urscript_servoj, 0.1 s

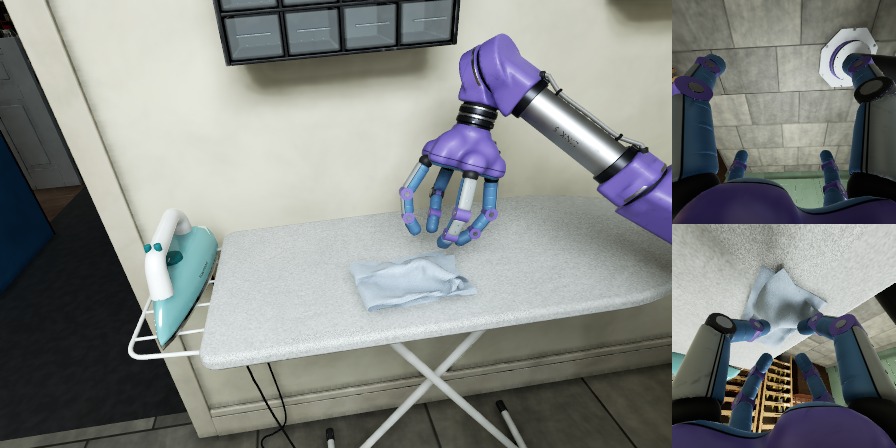R joints 31 25 90 115 -153 -52, 615 -326 979, 6 39 -92, -64 72 26, 60, tips 0 -40 179, 40 0 179, 0 40 179, -40 0 179. L joints -13 129 122 -81 69 -80, 444 406 1080, 0 0 -100, 0 -100 0, 195, tips 0 110 179, 110 0 179, 0 -110 179, -110 0 179. Camera 360 209 1357, 58 -63 -52, -76 -65 -7
servoj([0.5399, 0.4410, 1.5729, 2.0124, -2.6712, -0.9160]) # right
rq_move(177) # right
set_thumb([0.000, -0.040, 0.179]) # right
set_index([0.040, 0.000, 0.179]) # right
set_middle([0.000, 0.040, 0.179]) # right
set_ring([-0.040, 0.000, 0.179]) # right
servoj([-0.2230, 2.2501, 2.1308, -1.4178, 1.2129, -1.4025]) # left
rq_move(0) # left
set_thumb([0.000, 0.110, 0.179]) # left
set_index([0.110, 0.000, 0.179]) # left
set_middle([0.000, -0.110, 0.179]) # left
set_ring([-0.110, 0.000, 0.179]) # left

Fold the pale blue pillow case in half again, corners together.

servoj([0.4743, 0.4586, 1.5613, 1.8319, -2.4060, -1.0700]) # right
rq_move(176) # right
set_index([0.041, 0.000, 0.179]) # right
set_middle([0.000, 0.040, 0.180]) # right
servoj([-0.2229, 2.2488, 2.1303, -1.4188, 1.2138, -1.4031]) # left
